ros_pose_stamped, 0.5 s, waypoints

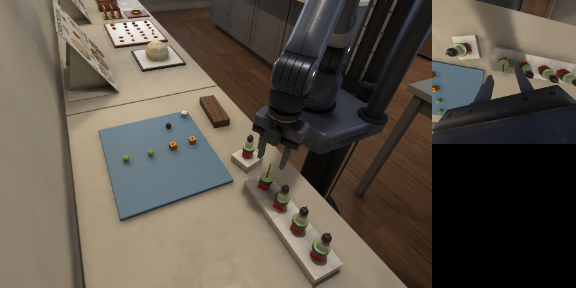R 371 205 139, 0 0 -100, -47 88 0, 49. Base. Camera 714 554 590, -35 -66 -66, -90 43 5
pose: {position: {x: 0.3707, y: 0.2050, z: 0.1388}, orientation: {x: 0.244, y: -0.970, z: 0.001, w: 0.001}}
gripper: {position: 0.0485}
base: {forward: 0.0000, left: 0.0000, turn_left: 0.000}

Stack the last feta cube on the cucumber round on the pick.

pose: {position: {x: 0.3923, y: 0.1730, z: 0.1439}, orientation: {x: 0.244, y: -0.970, z: 0.000, w: -0.002}}
gripper: {position: 0.0463}
base: {forward: 0.0001, left: 0.0002, turn_left: 0.001}
